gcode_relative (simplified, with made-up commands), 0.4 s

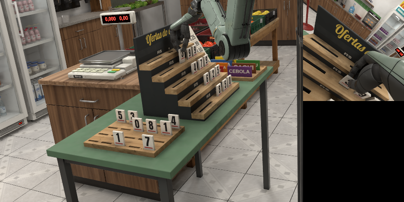R 418 -418 1026, 3 1 -100, 97 -26 3, 3, tips 19 43 149, 30 65 150, 8 66 150, -14 51 67. Base. Camera 19 1319 1391, 30 -90 -32, -95 -27 -13

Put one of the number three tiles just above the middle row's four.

G91 G1 X0.1 Y-0.2 Z-5.8 A0.0 B0.0 C0.0 S0.0
